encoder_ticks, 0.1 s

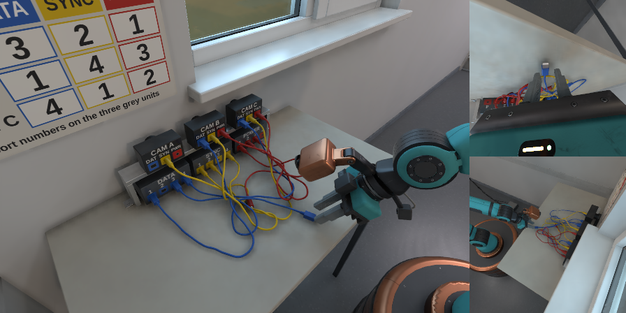R joints -46 -18 139 15 25 -23, 377 362 36, 32 49 -81, -84 55 0, 27. Camera 131 655 506, 70 -26 -66, -37 -93 -3
1525,1839,3628,2219,2334,1790,27

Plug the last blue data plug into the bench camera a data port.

1471,1838,3628,1936,2322,2214,27
